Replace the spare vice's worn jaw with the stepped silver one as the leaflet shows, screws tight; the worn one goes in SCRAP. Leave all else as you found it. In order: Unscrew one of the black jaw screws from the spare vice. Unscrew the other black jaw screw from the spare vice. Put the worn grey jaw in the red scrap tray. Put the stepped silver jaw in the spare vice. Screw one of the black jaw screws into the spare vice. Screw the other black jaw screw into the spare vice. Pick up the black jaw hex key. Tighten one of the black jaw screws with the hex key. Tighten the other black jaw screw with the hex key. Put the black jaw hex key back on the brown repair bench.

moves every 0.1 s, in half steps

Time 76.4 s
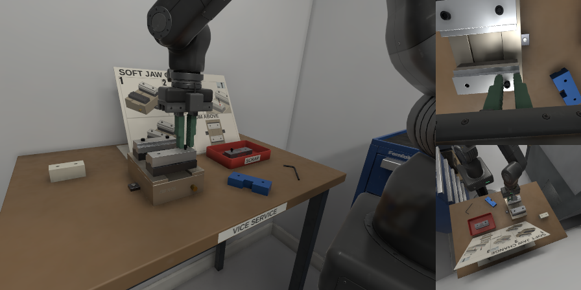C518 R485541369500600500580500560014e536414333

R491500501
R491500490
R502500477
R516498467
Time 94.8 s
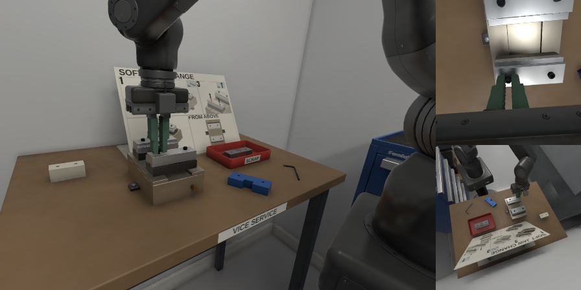C518 R473541357500600500580500560008e531416328

hold
R503498499500500500500
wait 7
R503498499500500500510
R503498499500500500506
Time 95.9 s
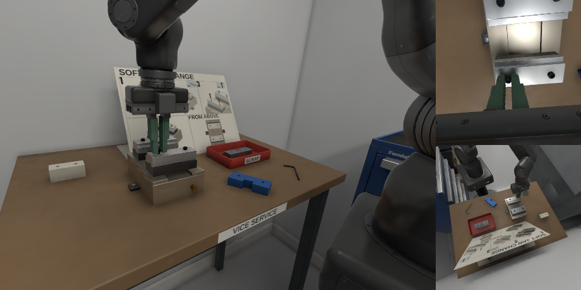C518 R473541357500600500580500560012e531416328

hold
hold
hold
hold
hold
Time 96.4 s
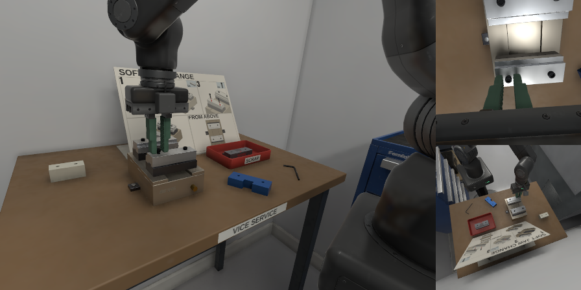C518 R473541357500600500580500560014e531416328

R503500510
R503502522
R498502523
R491500514500500500500
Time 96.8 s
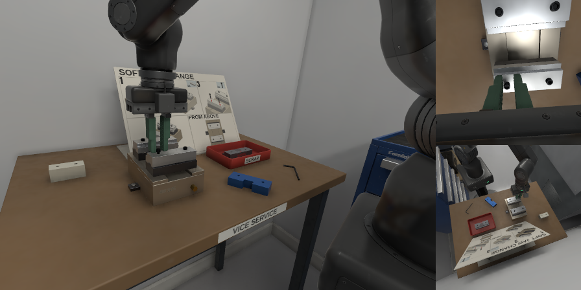C518 R472541360500600500580500560015e530417329

R491500501
R493498489
R502498477
R515498469
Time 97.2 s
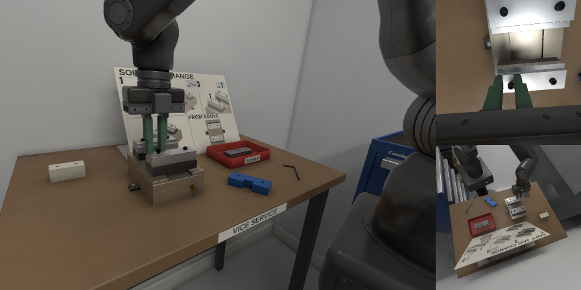C518 R471541358500600500580500559015e529417329

R523498472
R522498485
R517498500
R515500512
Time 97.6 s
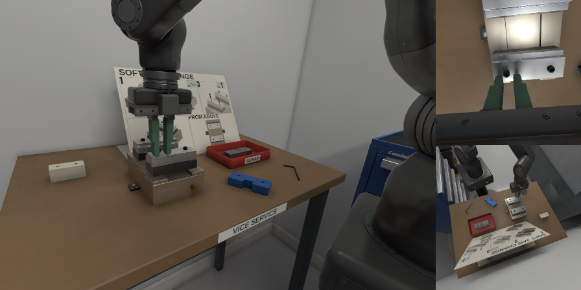C518 R475541356500600500580500560015e532415327

R503500522
R491498533
R484498533
R484500520
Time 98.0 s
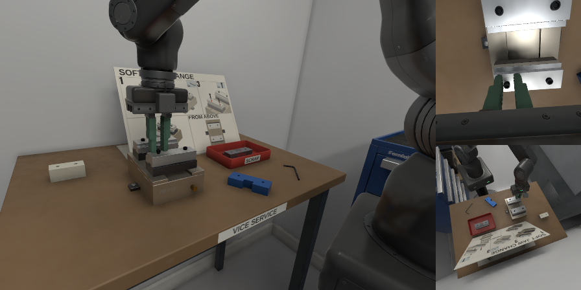C518 R471541360500600499580501560015e530417329

R490500503
R493498489
R502498477
R514498471
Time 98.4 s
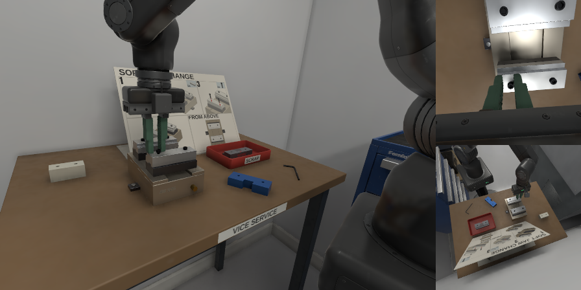C518 R471541358500600500580500559015e529417329

R522498474
R523498483
R518498498
R514500514
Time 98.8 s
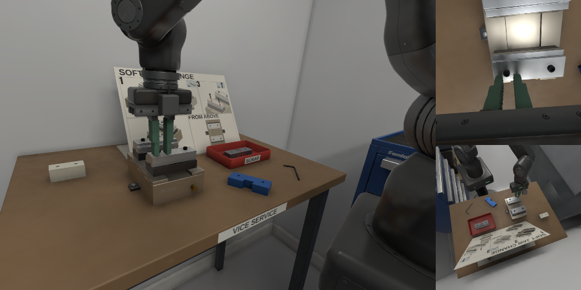C518 R475541356500600500580500560014e532415327

R502498524
R489498532
R482498534
R484500520
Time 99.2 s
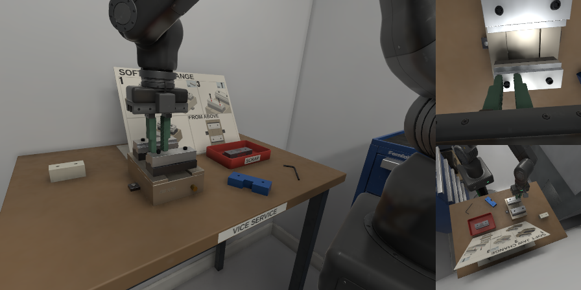C518 R472541360500600499580501560015e530417329

R490498503
R493498491
R502498477
R515500469
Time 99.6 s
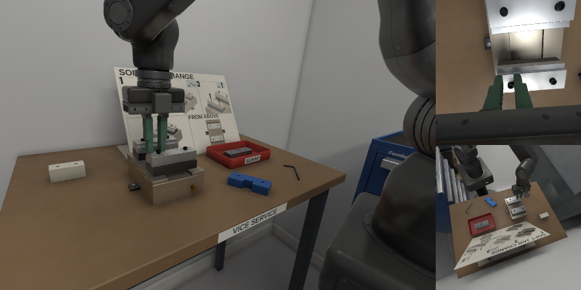C518 R471541358500600500580500560015e529417329

R523498472
R522498485
R517498500
R514500514
